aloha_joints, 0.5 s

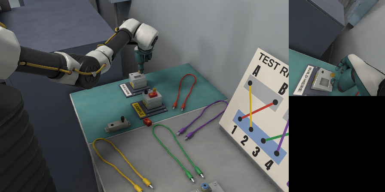R joints 46 8 52 28 -68 -39, 650 -251 85, 0 0 -100, 85 52 0, 17, tips 15 24 124, 15 69 125, 7 44 74, -10 40 66, -22 39 60. Torso joints 430. Base. Camera -284 -684 717, 72 33 -61, 39 -92 -3
[0.800, 0.144, 0.910, 0.495, -1.195, -0.685, 0.18, 0.015, 0.024, 0.124, 0.015, 0.069, 0.125, 0.007, 0.044, 0.074, -0.010, 0.040, 0.066, -0.022, 0.039, 0.060, 0.430, 0.000, 0.000, 0.000]

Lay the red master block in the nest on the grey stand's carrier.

[0.800, 0.145, 0.946, 0.490, -1.226, -0.668, 0.15, 0.015, 0.026, 0.125, 0.015, 0.067, 0.125, 0.007, 0.044, 0.074, -0.010, 0.040, 0.066, -0.021, 0.039, 0.060, 0.430, 0.000, 0.000, 0.000]
